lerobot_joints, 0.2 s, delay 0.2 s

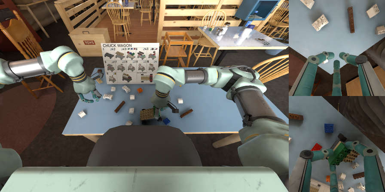R joints 82 27 -87 125 -135 115 141, 373 -77 818, 0 0 -100, -14 99 0, 47, tips 0 -18 140, 37 10 145, -36 6 145. L joints 98 58 -98 120 -120 105 -74, 420 280 861, 0 0 -100, -23 -97 0, 16, tips 0 16 146, 14 -8 146, -13 -8 147. Torso joints 264. Base. Head 0 52. Camera 101 1 1293, 62 0 -79, 0 -100 0
{"right_j1.pos": 81.6, "right_j2.pos": 27.2, "right_j3.pos": -86.9, "right_j4.pos": 125.1, "right_j5.pos": -134.9, "right_j6.pos": 114.9, "right_j7.pos": 141.5, "right_grip.pos": 33, "right_thumb_x.pos": 0.0, "right_thumb_y.pos": -18.5, "right_thumb_z.pos": 140.4, "right_index_x.pos": 37.0, "right_index_y.pos": 10.1, "right_index_z.pos": 145.0, "right_middle_x.pos": -36.4, "right_middle_y.pos": 6.4, "right_middle_z.pos": 144.5, "left_j1.pos": 97.6, "left_j2.pos": 57.7, "left_j3.pos": -98.0, "left_j4.pos": 120.0, "left_j5.pos": -120.3, "left_j6.pos": 104.7, "left_j7.pos": -74.3, "left_grip.pos": 11, "left_thumb_x.pos": 0.0, "left_thumb_y.pos": 15.7, "left_thumb_z.pos": 146.5, "left_index_x.pos": 13.9, "left_index_y.pos": -8.3, "left_index_z.pos": 146.3, "left_middle_x.pos": -13.3, "left_middle_y.pos": -8.2, "left_middle_z.pos": 146.8, "t1.pos": 264.3, "forward.pos": 0.0, "left.pos": 0.0, "turn_left.pos": 0.0, "pan.pos": 0.0, "tilt.pos": 51.6}

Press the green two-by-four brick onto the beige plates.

{"right_j1.pos": 80.4, "right_j2.pos": 27.3, "right_j3.pos": -87.7, "right_j4.pos": 125.1, "right_j5.pos": -136.1, "right_j6.pos": 114.1, "right_j7.pos": 141.8, "right_grip.pos": 22, "right_thumb_x.pos": 0.0, "right_thumb_y.pos": -18.3, "right_thumb_z.pos": 140.3, "right_index_x.pos": 8.9, "right_index_y.pos": 5.1, "right_index_z.pos": 136.0, "right_middle_x.pos": -8.4, "right_middle_y.pos": 5.2, "right_middle_z.pos": 136.5, "left_j1.pos": 97.6, "left_j2.pos": 57.7, "left_j3.pos": -98.0, "left_j4.pos": 120.0, "left_j5.pos": -120.3, "left_j6.pos": 104.7, "left_j7.pos": -74.3, "left_grip.pos": 11, "left_thumb_x.pos": 0.0, "left_thumb_y.pos": 16.2, "left_thumb_z.pos": 146.3, "left_index_x.pos": 13.9, "left_index_y.pos": -8.4, "left_index_z.pos": 146.2, "left_middle_x.pos": -13.2, "left_middle_y.pos": -8.2, "left_middle_z.pos": 146.8, "t1.pos": 264.3, "forward.pos": -0.2, "left.pos": 0.0, "turn_left.pos": 0.0, "pan.pos": 0.1, "tilt.pos": 51.6}
